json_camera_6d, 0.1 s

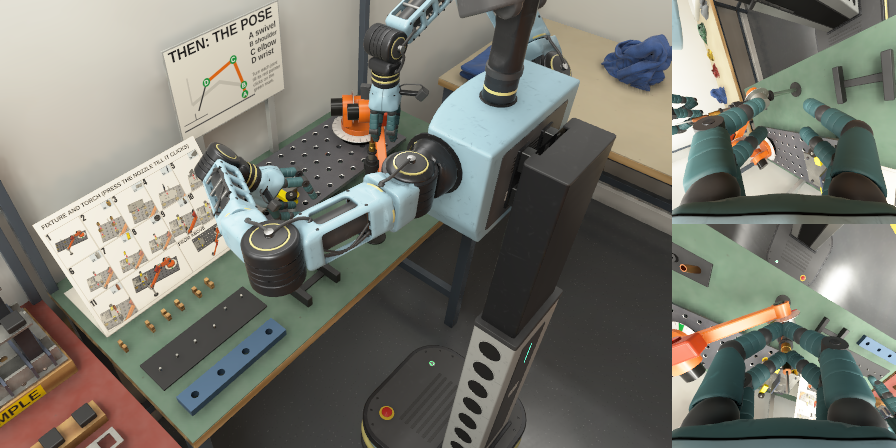R 111 -202 1324, 5 72 69, -24 68 -70, 0, tips 19 -7 130, 19 5 130, -19 9 130, -19 -4 129. L -75 -52 1269, 69 27 67, -59 74 31, 38, tips 18 27 131, 19 -27 131, -19 -27 131, -19 27 131. Base. Camera 1987, -1 -71 -70
{"right": {"position": [0.111, -0.202, 1.324], "rotation": [0.970, 0.125, -0.207, -0.236, 0.679, -0.695], "gripper": 0.000, "thumb": [0.019, -0.007, 0.130], "index": [0.019, 0.005, 0.130], "middle": [-0.019, 0.009, 0.130], "ring": [-0.019, -0.004, 0.129]}, "left": {"position": [-0.075, -0.052, 1.269], "rotation": [0.416, 0.610, -0.675, -0.593, 0.744, 0.308], "gripper": 0.038, "thumb": [0.018, 0.027, 0.131], "index": [0.019, -0.027, 0.131], "middle": [-0.019, -0.027, 0.131], "ring": [-0.019, 0.027, 0.131]}, "base": [0.000, 0.000, 0.000]}

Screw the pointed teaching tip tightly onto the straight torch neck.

{"right": {"position": [0.109, -0.203, 1.325], "rotation": [0.980, 0.100, -0.172, -0.193, 0.684, -0.703], "gripper": 0.004, "thumb": [0.019, -0.014, 0.131], "index": [0.019, 0.013, 0.130], "middle": [-0.019, 0.013, 0.130], "ring": [-0.019, -0.013, 0.131]}, "left": {"position": [-0.076, -0.053, 1.270], "rotation": [0.416, 0.609, -0.676, -0.593, 0.745, 0.307], "gripper": 0.038, "thumb": [0.018, 0.027, 0.131], "index": [0.019, -0.028, 0.131], "middle": [-0.019, -0.027, 0.131], "ring": [-0.019, 0.026, 0.131]}, "base": [0.000, 0.000, 0.000]}
